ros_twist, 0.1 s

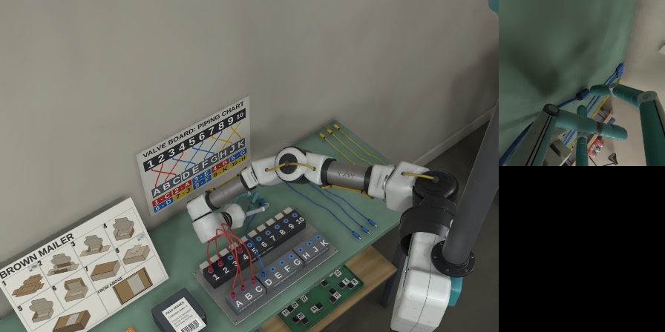R 547 -417 12, -28 -84 -47, -15 -44 88, 49, tips 0 54 154, 17 10 200, -17 10 200. Base. Camera 153 752 1565, 23 -63 -74, -95 -32 -2

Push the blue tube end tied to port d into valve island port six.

twist: {linear: {x: -0.002, y: -0.011, z: -0.021}, angular: {x: 0.00, y: 0.00, z: 0.00}}
gripper: {position: 0.049}
thumb: {thumb_x: 0.000, thumb_y: 0.000, thumb_z: 0.000}
index: {index_x: 0.000, index_y: 0.000, index_z: 0.000}
middle: {middle_x: 0.000, middle_y: 0.000, middle_z: 0.000}
cmd_vel: {linear: {x: 0.000, y: 0.000}, angular: {z: 0.00}}
